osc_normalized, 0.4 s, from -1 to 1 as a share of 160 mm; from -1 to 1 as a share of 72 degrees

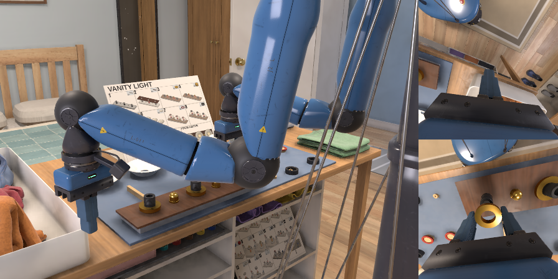R 413 -117 896, 0 0 -100, 21 98 0, 55. L 370 420 930, 0 0 -100, 0 100 0, 0. Base. Camera -226 811 1319, 58 -75 -31, -79 -61 0

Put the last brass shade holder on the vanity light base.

[-0.103, 0.020, -0.069, 0.000, 0.000, 0.000, 0.04, 0.000, 0.000, 0.000, 0.000, 0.000, 0.000, 1.00, 0.000, 0.000, 0.000]
